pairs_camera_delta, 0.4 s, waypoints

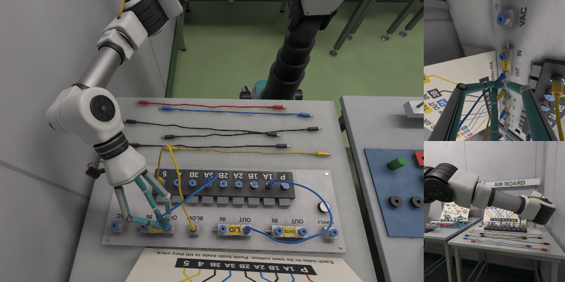R -120 192 532, 34 84 41, 58 -53 62, 0, tips 0 -3 200, 0 3 198, -5 3 200. Base. Camera 654, -1 -43 -90

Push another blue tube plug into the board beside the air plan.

position x=+1 y=+6 z=+13 rotation rx=+0.7 ry=-0.2 rz=+0.0 grip=+53 thumb thumb_x=+0 thumb_y=+31 thumb_z=-15 index index_x=-30 index_y=-20 index_z=-19 middle middle_x=+37 middle_y=-22 middle_z=-22 | base forward=+0 left=+0 turn_left=+0.0
